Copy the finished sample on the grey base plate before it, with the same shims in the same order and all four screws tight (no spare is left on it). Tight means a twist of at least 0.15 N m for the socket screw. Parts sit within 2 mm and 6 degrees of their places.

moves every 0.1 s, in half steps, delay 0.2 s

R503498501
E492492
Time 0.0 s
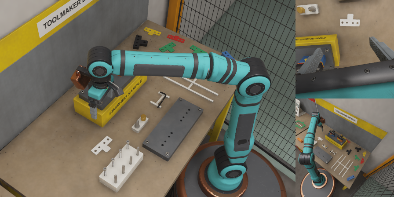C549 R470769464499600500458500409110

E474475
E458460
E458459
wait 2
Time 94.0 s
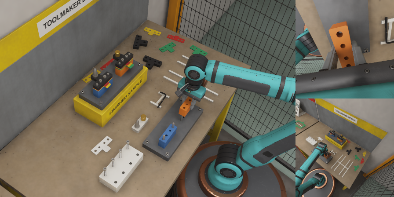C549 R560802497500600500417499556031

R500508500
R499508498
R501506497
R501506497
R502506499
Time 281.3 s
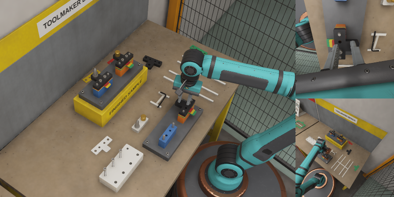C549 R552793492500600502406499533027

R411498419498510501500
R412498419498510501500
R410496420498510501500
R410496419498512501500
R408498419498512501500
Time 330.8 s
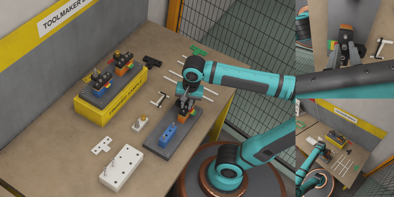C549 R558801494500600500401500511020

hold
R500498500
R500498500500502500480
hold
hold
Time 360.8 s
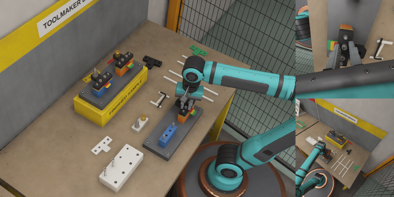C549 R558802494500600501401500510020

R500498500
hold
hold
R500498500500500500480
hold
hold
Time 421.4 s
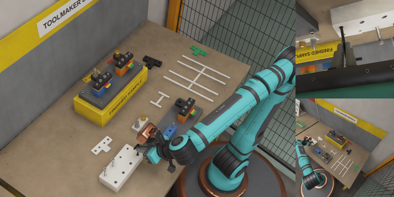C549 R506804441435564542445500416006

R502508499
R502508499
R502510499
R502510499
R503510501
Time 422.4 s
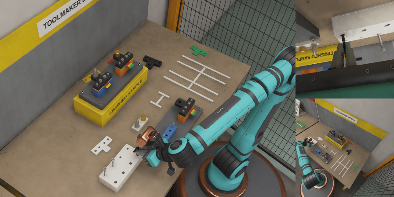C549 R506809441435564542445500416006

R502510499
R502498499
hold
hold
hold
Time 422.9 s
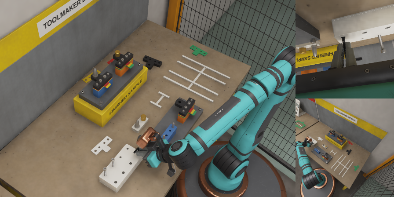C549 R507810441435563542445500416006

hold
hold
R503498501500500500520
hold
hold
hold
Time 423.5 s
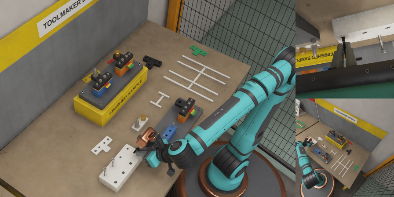C549 R506810441435564542445500416016

R503494498
R510488493
R518478488498502501500
R530466483497506499500
R531458482494512499500
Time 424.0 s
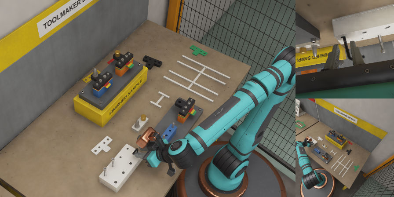C549 R507809440436564542445500416026

R523458487488522496500
R511460495483530497500
R504462499479536496500
R503464500481536495500
R501466501480536497500
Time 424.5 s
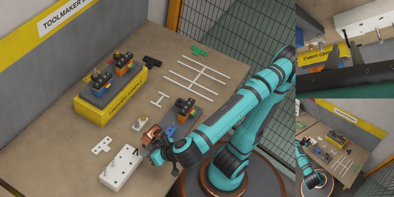C549 R512801437441567545436496423026

R501472501482536496500
R500476503480536496500
R499482504481536496500
R497488505482536495500
R496494502481536496500
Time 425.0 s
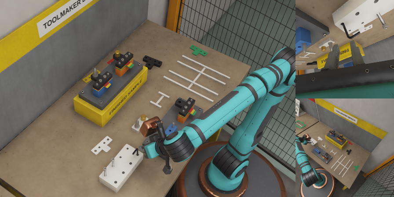C549 R512795438457576548417487445026

R495496502479536496500
R495498502480536496500
R493498502480536495500
R494500500481536494500
R496500501480536496500
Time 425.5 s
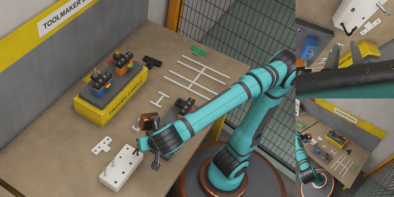C549 R510793438472585545405484472026

R498502502480536497500
R496502502480536496500
R496502502480536495500
R494502500480536496500
R494500500480536496500
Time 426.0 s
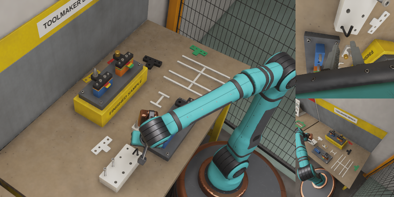C549 R509794439487592538401485502026

R494500501479536497500
R492500500481536496500
R494500500482534496500
R496498499482532496500
R496498501484528498500
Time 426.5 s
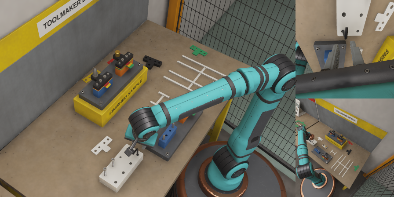C549 R507795439499597525406491532026

R496500502486524498500
R496504502490520498500
R498506501492516498500
R500508500
R500508500497504499500
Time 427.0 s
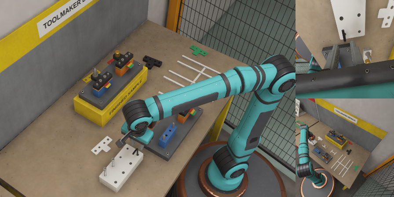C549 R505795439505599513414498551026

hold
R503502501
hold
hold
hold
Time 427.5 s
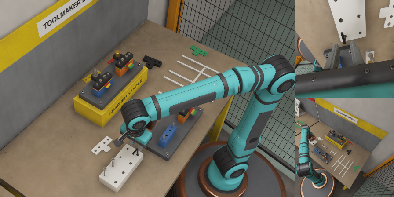C549 R505797438506599511417499555026

hold
hold
R502498503
hold
hold
R504496502
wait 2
R503498501
R503502501
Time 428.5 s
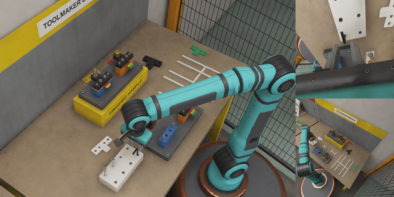C549 R505797439506599511416499555026

R501508502
R502512503
R505512504
R505510504
R505510504
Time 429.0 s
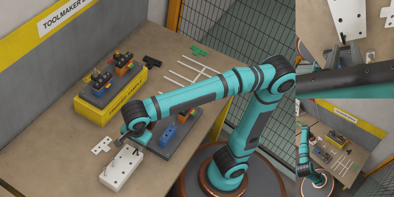C549 R505799439506599511416499555026

R502510503
R504512502
R504512502
R505512504
R505512504
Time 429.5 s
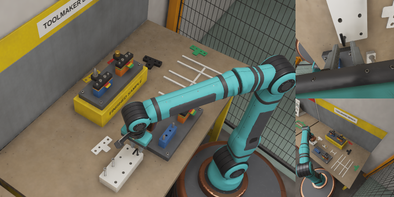C549 R505802440506599511416499555026

R504512502
R503512501
R501512502
R503512501
R504510502
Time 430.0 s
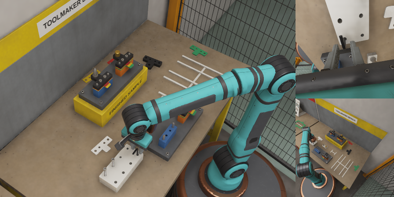C549 R505805440506599511416499555026

hold
hold
hold
R503496501500500500474
hold
hold
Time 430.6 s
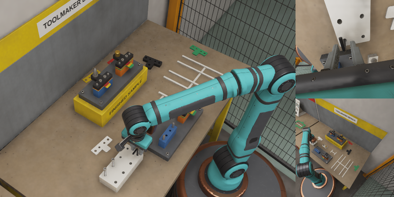C549 R506807440506599511416499555026

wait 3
R500496500
R500492500
R502488499
R501484497
R501484497
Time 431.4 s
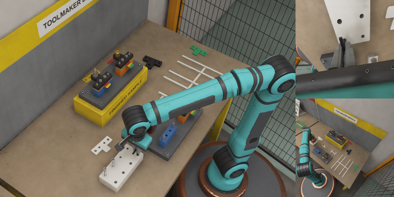C549 R506807440507599511416500555006

R501484497
R501484497
R499484498
R499482498
R501482497
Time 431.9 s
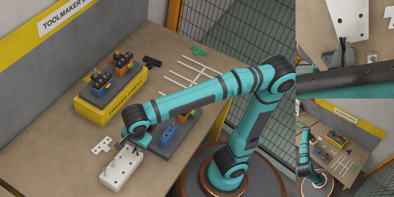C549 R505804440507599511416499555006

R502482499
R502484499
R502484499
R502484499
R502482499
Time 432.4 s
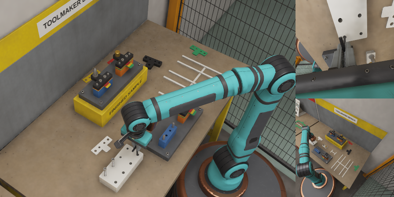C549 R505801439507599511416499555006

R502482499
R502484499
R502486499
R503486501
R502486499
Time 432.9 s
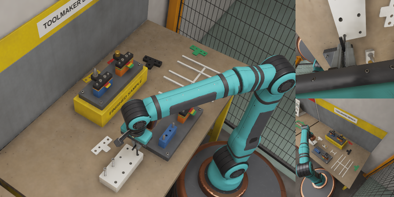C549 R505797439506599511416499555006

hold
hold
R503496501
hold
hold
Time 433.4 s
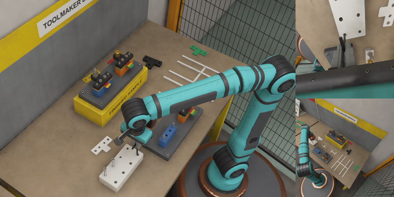C549 R505795439507599511416500555006

R501486502
R501470502
R501452502
R504440509
R514442532498500501500
R525450560
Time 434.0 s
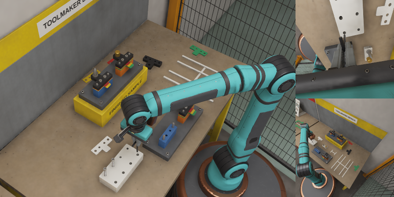C549 R505790439506599511416499555006

R538466590
R546480611498500501500
R553494621499500503500
R555500624499500503500
R555500624499500503500
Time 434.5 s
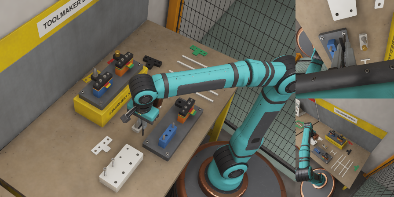C549 R511782455506599509416500555006

R554498622498500501500
R556498619498500501500
R558496618
R559496619501500502500
R558496622499500503500
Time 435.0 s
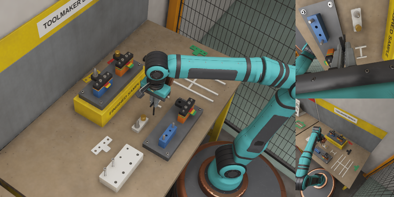C549 R523782482504600506416500555006

R557500623
R557502623
R555500624501500502500
R553498625
R555498629500500500500
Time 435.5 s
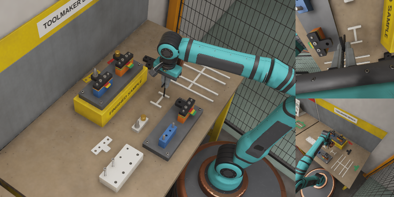C549 R535782509503600504416500555006

R558500629500500500500
R559500627498500501500
R558500622
R557498620
R552500621500502500500
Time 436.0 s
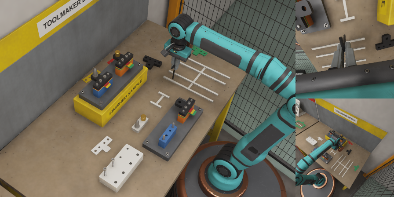C549 R547782537501600502416500555006

R535502627501500502500
R512506631501500504500
R475510626503500505500
R442516612503500505500
R412516596506500506500
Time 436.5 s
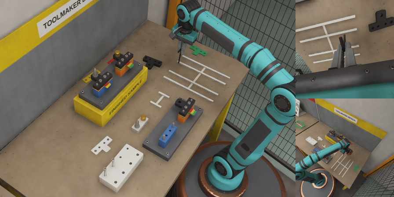C549 R554783565499600501416498555006

R395516581505500508500
R386516574507500510500
R381518573507500510500
R380518576507500510500
R381520578507500510500
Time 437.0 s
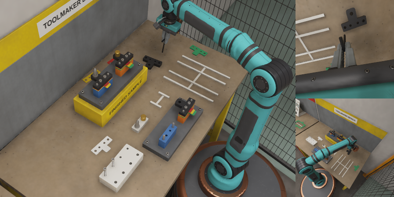C549 R534786585494600505417492555006

R386522574507500510500
R387524569505500508500
R390524558505500508500
R391526542505500508500
R402530511
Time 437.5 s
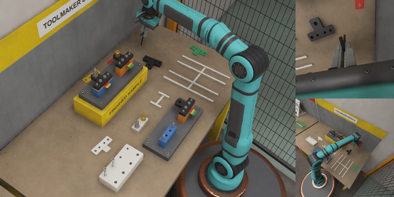C549 R509791602488599509417485554006

R416532481503500505500
R433530460
R450524452
R467524460
R479526471
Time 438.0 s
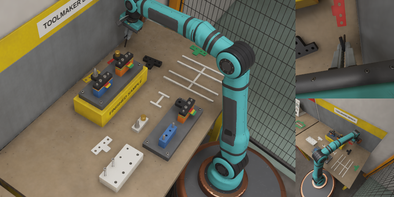C549 R490798602485598511418481554006

R489524483
R495518492
hold
hold
hold
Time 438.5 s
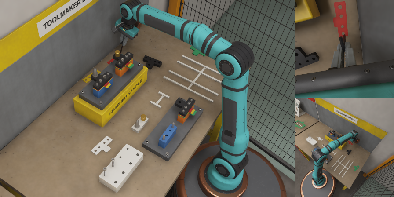C549 R486804597485598511418481554006

hold
hold
hold
R499496496
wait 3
R501498497
R501500497
R501504497
R501504497
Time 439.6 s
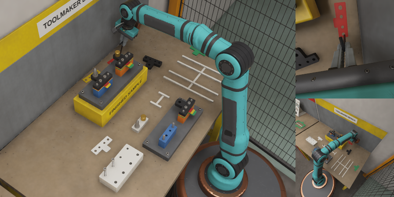C549 R485804597485598511418481554006

R501504497
R501504497
R501504497
R501504497
R502502499
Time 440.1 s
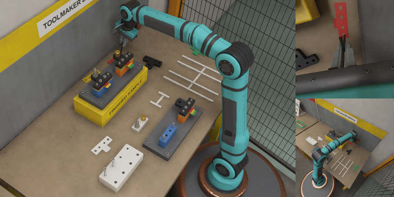C549 R485806596485598511418481554006

R500502500
R500504500
R501504497
R501504497
R502502496
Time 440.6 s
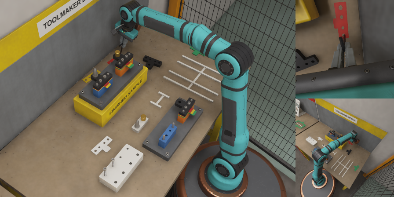C549 R485807597485598511418481554006

R502504499
R502504499
R502504499
R501498497
hold
